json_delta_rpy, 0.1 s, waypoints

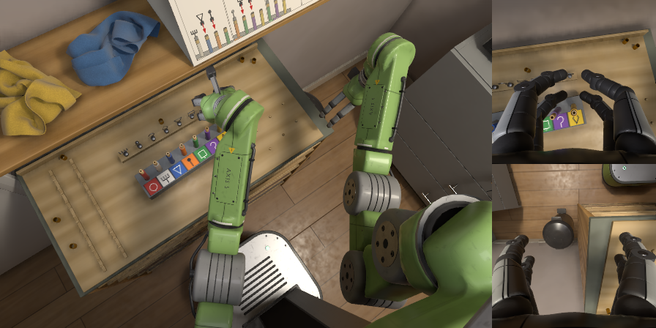R 389 -471 75, 0 0 -100, 0 100 0, 126, tips 18 -74 147, 18 74 147, -18 74 147, -18 -74 147. L 578 -129 150, 57 -10 -82, -17 -98 0, 19, tips 19 17 146, 18 -17 146, -18 -18 146, -18 17 146. Base. Camera 251 58 894, 18 -21 -96, -56 -83 8

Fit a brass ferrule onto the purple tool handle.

{"right": {"position": {"x": 0.2, "y": 3.0, "z": 1.4}}, "left": {"position": {"x": 0.2, "y": 3.3, "z": 0.2}, "rotation": {"roll": 0.0, "pitch": 0.0, "yaw": -0.8}, "index": {"index_x": 0.0, "index_y": -0.6, "index_z": -0.1}, "middle": {"middle_x": 0.0, "middle_y": -0.5, "middle_z": 0.2}, "ring": {"ring_x": 0.0, "ring_y": 0.9, "ring_z": 0.2}}, "base": {"forward": 0.0, "left": -29.7, "turn_left": 0.1}}
